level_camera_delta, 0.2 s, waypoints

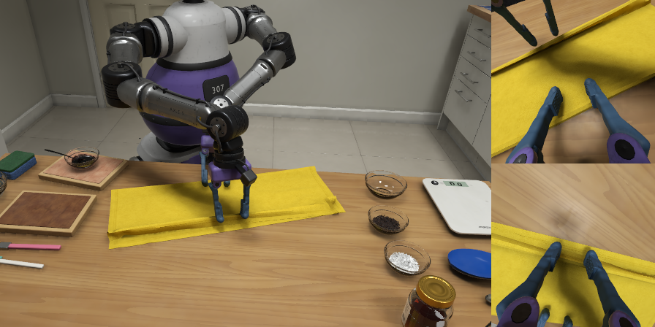R -18 567 701, 5 98 -20, -97 0 -26, 40. L -65 586 858, 0 59 -81, -100 0 0, 40. Camera 1356, 1 53 85, 100 -2 0

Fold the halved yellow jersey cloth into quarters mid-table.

R500515501 L500502500500500500501
